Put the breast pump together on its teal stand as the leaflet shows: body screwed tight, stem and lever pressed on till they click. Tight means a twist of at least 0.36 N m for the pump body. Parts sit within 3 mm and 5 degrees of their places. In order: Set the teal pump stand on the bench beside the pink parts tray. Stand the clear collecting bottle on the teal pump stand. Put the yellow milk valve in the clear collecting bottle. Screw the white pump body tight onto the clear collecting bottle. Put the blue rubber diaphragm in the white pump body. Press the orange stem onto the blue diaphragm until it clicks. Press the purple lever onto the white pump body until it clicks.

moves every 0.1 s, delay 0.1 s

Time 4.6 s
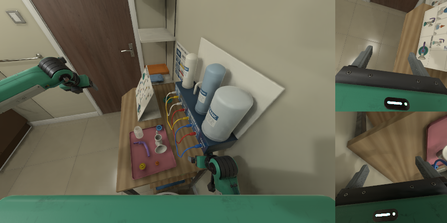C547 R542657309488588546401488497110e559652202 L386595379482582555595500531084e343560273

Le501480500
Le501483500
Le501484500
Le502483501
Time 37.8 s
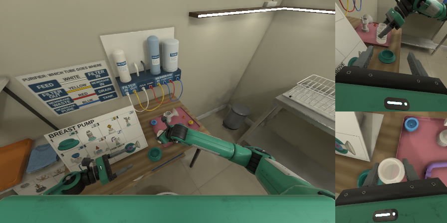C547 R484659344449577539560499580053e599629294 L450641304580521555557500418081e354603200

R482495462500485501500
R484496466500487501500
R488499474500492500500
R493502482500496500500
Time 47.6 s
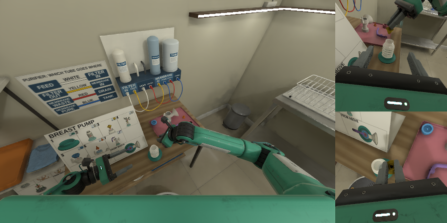C547 R484644331442577528544500590015e605622297 L450641304580521556557500418081e354603200

R483499482
R491501488
R495501493
hold
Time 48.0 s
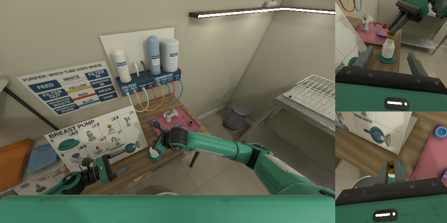C547 R477644324442577527542500591015e598626298 L450641304580521555557500418081e354603201

hold
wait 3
R502499499
hold
hold
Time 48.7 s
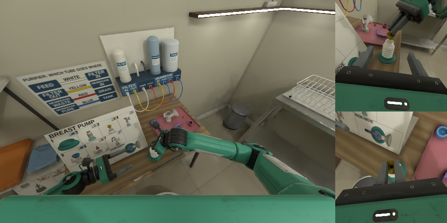C547 R476645324442577527542500591015e597627298 L450641304580521555557500418081e354603200

hold
R501506500
R501513500501500500500
R501514499
R501511499
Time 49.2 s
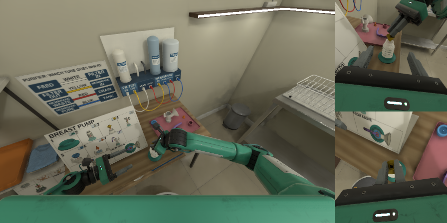C547 R477647324442577527542500591015e598627297 L450641304580521555557500418081e354603200

R501508500
R501506500
R501504499
R501502499500500500515
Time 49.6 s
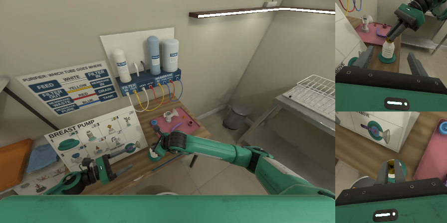C547 R477652324442577527542499591015e598629295 L450641304580521555557500418081e354603200

hold
hold
hold
hold
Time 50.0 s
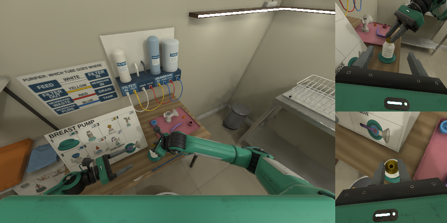C547 R477652324442577527542499591030e598629295 L450641304580521555557500418081e354603200

hold
R504490498e504494505
R508480499 L502500499
R513474509501497497500 L506506502
R515475522502494493504 L512513506500500499500
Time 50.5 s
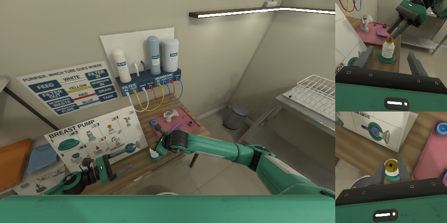C547 R479647324442577527541499591030e600627297 L450641304580521555557501418081e354603201

R517481536503488487500 L518523512501500498500
R518489544504483482508 L522530516502500498500
R518495548504479479500 L525535518502500498500
R519498549503477479511 L528536519501500498500
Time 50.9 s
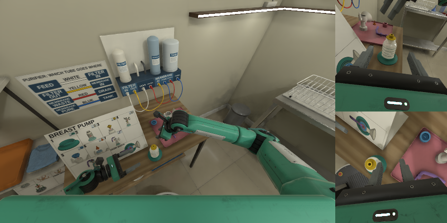C547 R485641340455587521521488597039e600613309 L458652309581518556557500418081e360616205

R518501551501476479500 L529532519501500498500
R516503551500476480509 L530526518501500498500
R515505550499475481500 L527515516
R516506550498475481500 L524506515
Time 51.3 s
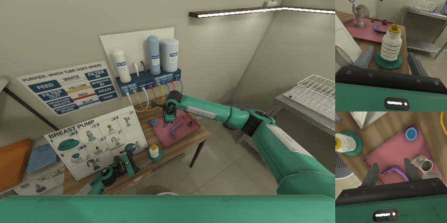C547 R492642362477597510482486597059e593596322 L470665318582514556557499418081e375633210

R514508549497477483500 L520500513
R512509547496480486500 L518499511
R510510539498487492500 L514499508
R508509531500494496504 L511499506
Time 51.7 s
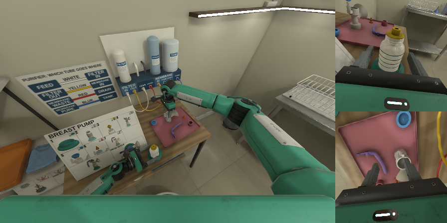C547 R498646383498600500450499587059e577586329 L479666323581514556557500418081e378638220

R506508520 L509500503
R505505511 L507500502
R503503504501500500497
hold
